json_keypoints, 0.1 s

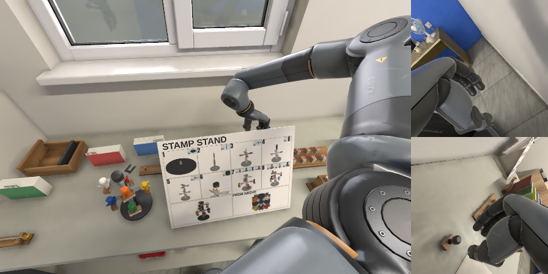R 452 -462 123, -24 4 -97, -17 -99 0, 26, tips 17 26 124, 25 68 125, 6 68 124, -13 40 67. L 378 445 263, 0 0 -100, 91 -42 0, 42, tips 16 -18 123, 26 -76 124, 6 -76 124, -13 -40 67. Base. Camera 120 -40 620, 61 -34 -72, -49 -87 0
{"right": {"points": [481.2, -466.8, 239.4, 456.3, -439.0, 123.1, 448.4, -484.0, 123.0], "thumb": [16.5, 25.8, 123.5], "index": [25.4, 67.7, 124.7], "middle": [5.6, 68.1, 124.3], "ring": [-13.1, 40.2, 66.8]}, "left": {"points": [377.6, 444.5, 382.7, 405.9, 431.9, 262.7, 349.8, 457.9, 262.6], "thumb": [16.1, -17.7, 123.2], "index": [26.2, -75.7, 124.2], "middle": [5.6, -76.3, 124.1], "ring": [-13.1, -40.4, 66.6]}, "base": [0.0, 0.0, 0.000]}

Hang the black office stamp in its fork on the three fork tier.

{"right": {"points": [475.8, -477.2, 215.6, 451.4, -449.9, 99.1, 443.9, -495.2, 99.1], "thumb": [16.6, 25.5, 123.5], "index": [25.7, 67.8, 124.7], "middle": [5.6, 68.2, 124.2], "ring": [-13.2, 40.2, 66.9]}, "left": {"points": [377.9, 445.1, 382.2, 406.1, 432.5, 262.2, 350.1, 458.4, 262.2], "thumb": [16.3, -17.7, 123.2], "index": [26.2, -76.6, 124.2], "ring": [-13.2, -40.4, 66.7]}}
